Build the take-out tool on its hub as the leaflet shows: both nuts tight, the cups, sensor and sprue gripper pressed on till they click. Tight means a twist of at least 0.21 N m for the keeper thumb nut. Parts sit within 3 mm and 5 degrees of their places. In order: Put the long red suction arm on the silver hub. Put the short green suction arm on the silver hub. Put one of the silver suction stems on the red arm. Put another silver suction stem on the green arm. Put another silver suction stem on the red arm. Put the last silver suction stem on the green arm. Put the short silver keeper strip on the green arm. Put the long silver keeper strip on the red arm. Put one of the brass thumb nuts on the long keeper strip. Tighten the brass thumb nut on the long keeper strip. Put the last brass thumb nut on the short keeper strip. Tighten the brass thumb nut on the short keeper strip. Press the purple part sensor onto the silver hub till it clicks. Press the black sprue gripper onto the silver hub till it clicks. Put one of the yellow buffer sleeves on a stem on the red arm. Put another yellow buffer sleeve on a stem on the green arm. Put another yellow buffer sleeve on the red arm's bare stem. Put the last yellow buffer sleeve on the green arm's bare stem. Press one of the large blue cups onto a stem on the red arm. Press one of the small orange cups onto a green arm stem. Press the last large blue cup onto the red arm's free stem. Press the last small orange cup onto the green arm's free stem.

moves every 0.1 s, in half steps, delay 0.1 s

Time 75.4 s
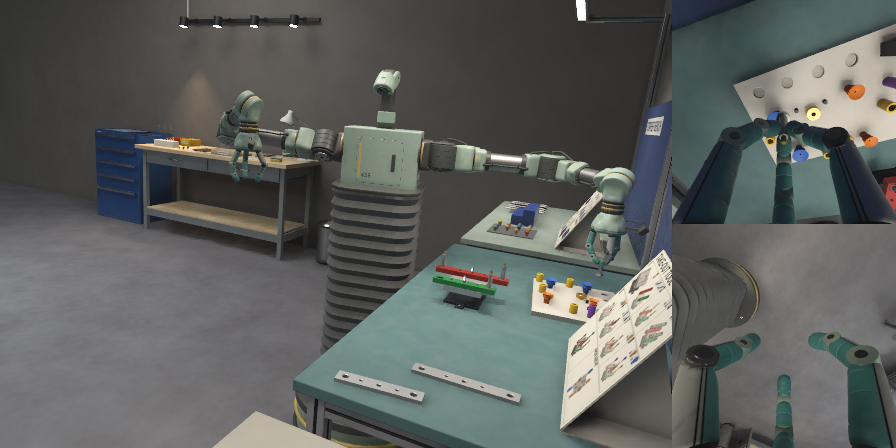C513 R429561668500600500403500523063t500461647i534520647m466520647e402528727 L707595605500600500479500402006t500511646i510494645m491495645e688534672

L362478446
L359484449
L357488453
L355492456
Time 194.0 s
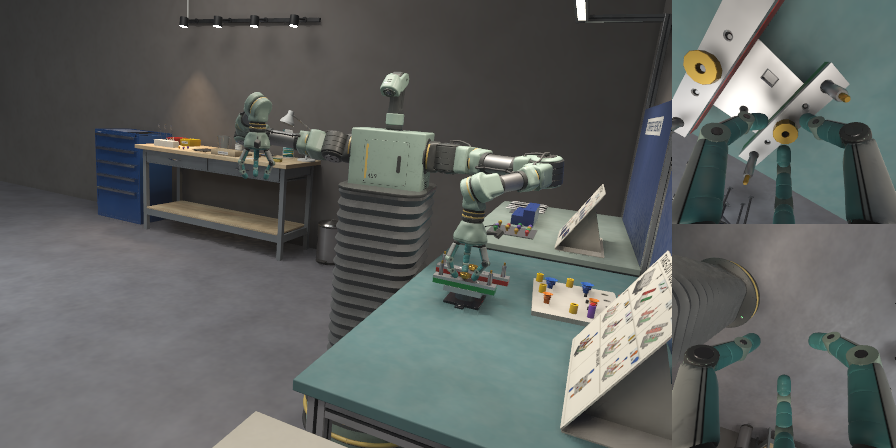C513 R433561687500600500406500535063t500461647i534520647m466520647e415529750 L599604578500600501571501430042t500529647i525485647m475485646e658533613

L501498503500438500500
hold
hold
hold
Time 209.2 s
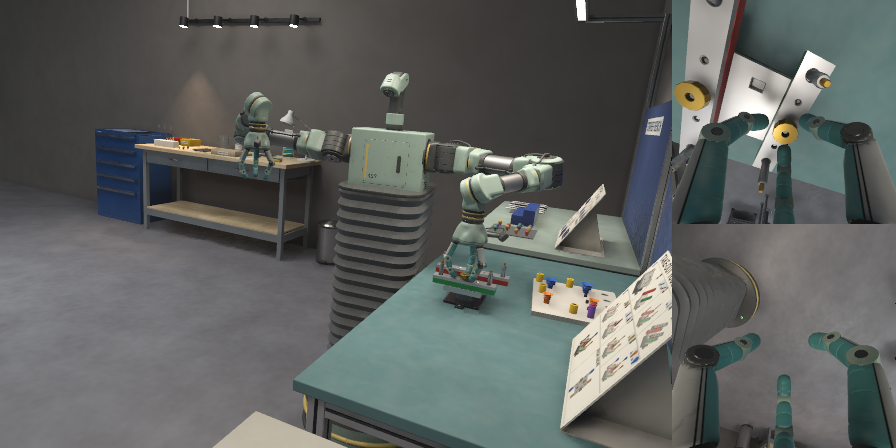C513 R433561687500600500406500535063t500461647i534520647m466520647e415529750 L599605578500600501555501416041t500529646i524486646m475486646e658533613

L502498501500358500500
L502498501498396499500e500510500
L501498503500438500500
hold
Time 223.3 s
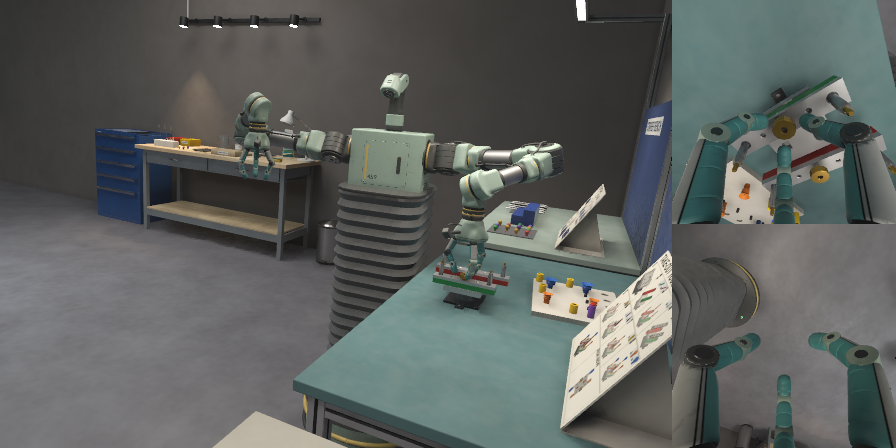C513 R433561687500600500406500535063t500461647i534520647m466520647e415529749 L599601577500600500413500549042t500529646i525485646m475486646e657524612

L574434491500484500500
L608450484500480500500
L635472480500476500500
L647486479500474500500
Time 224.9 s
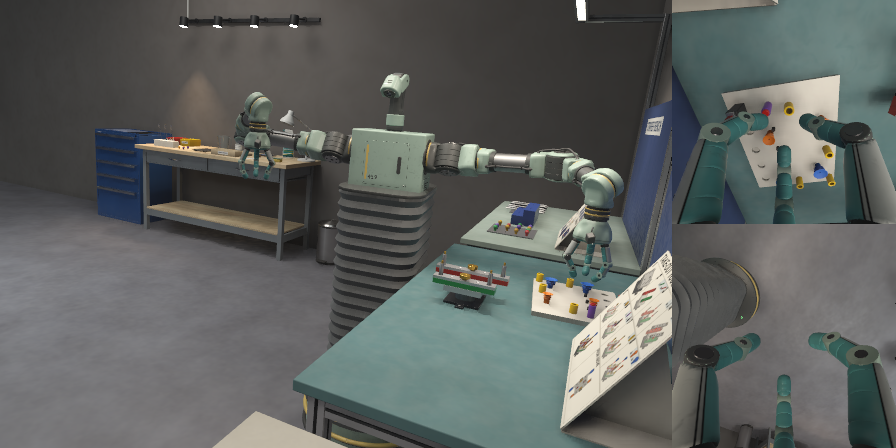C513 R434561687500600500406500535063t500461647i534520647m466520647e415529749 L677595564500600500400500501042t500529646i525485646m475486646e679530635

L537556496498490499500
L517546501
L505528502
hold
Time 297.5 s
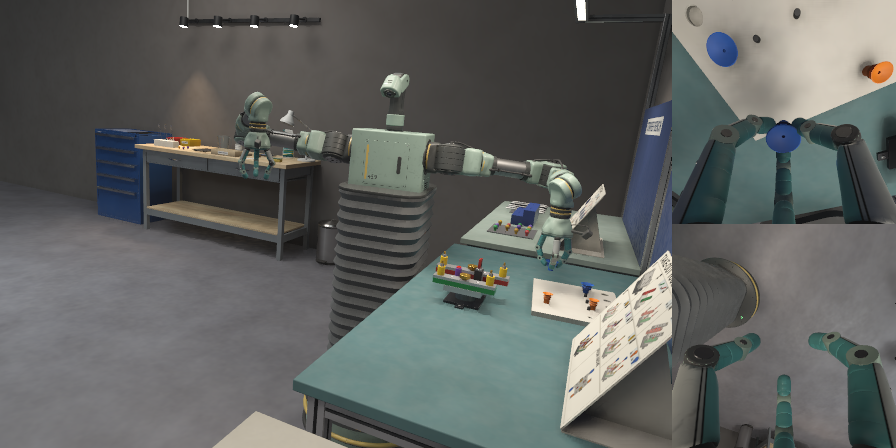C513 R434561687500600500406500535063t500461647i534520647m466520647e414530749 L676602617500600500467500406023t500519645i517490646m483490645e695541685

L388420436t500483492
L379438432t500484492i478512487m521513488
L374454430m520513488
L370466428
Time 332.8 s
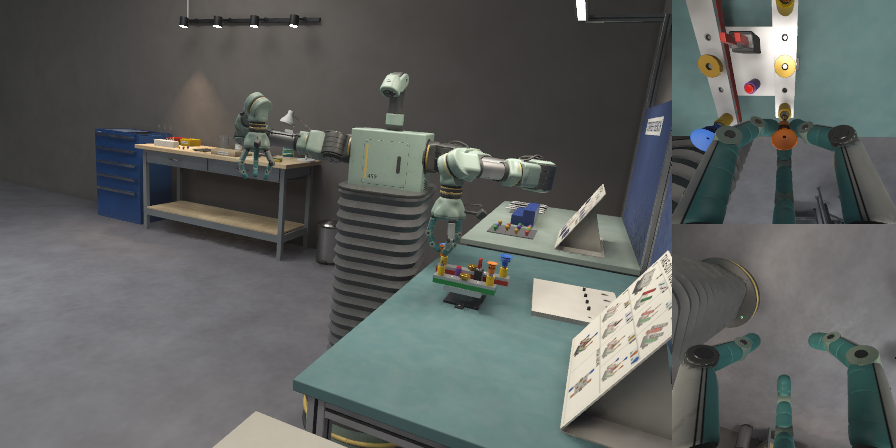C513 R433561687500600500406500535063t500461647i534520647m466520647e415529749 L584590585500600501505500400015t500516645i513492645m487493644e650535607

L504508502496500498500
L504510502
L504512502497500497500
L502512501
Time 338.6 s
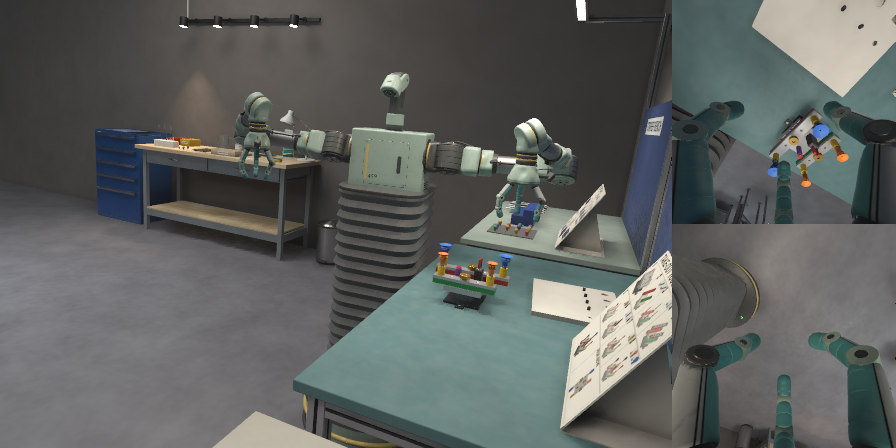C513 R434561687500600500406500535063t500461647i534520647m466520647e415529749 L643566615500600501567500425100t500558646i550471646m450471647e691534658

hold
hold
hold
hold
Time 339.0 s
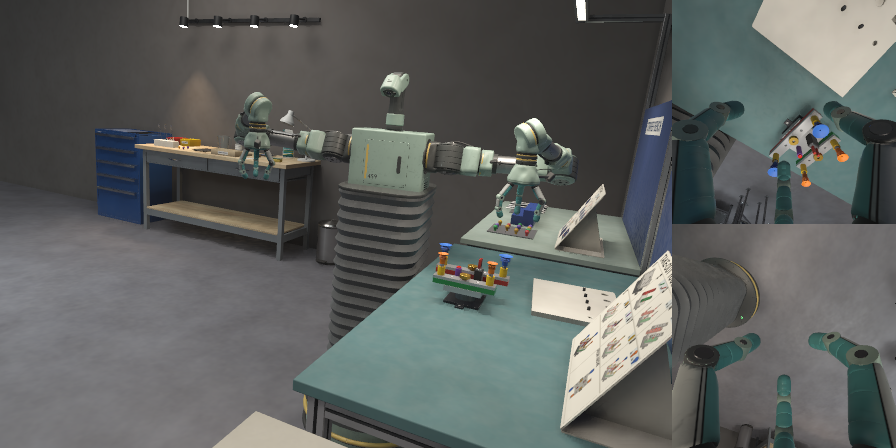C513 R433561687500600500406500535063t500461647i534520647m466520647e415529749 L643566615500600501567500425100t500558646i550471646m450471647e691534658

done
